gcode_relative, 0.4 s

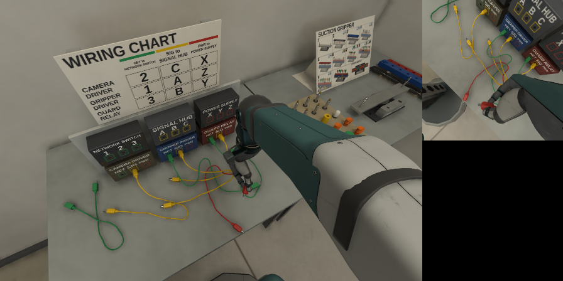R 168 403 174, 3 -66 -75, -7 75 -66, 2, tips 16 36 124, 16 62 126, 7 45 63. Base. Head 63 53. Camera -26 240 692, 28 54 -80, 89 -45 0

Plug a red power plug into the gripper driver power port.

G91 G1 X1.3 Y5.9 Z0.6 A4.4 B-1.2 C-13.9 S0.0
